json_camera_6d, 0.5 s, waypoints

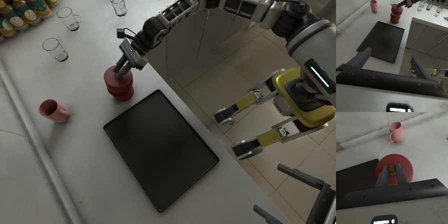R -193 -153 636, -70 61 38, -53 -79 30, 22. L 245 181 386, -64 -30 71, 67 -67 32, 110. Camera 1505, -1 -35 -94
{"right": {"position": [-0.193, -0.153, 0.636], "rotation": [-0.484, -0.014, -0.875, -0.528, -0.793, 0.304], "gripper": 0.022}, "left": {"position": [0.245, 0.181, 0.386], "rotation": [-0.373, -0.682, -0.629, 0.672, -0.666, 0.323], "gripper": 0.110}}

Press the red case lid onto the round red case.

{"right": {"position": [-0.203, -0.155, 0.659], "rotation": [-0.482, -0.015, -0.876, -0.527, -0.793, 0.304], "gripper": 0.013}, "left": {"position": [0.245, 0.181, 0.386], "rotation": [-0.373, -0.682, -0.629, 0.672, -0.666, 0.323], "gripper": 0.110}}
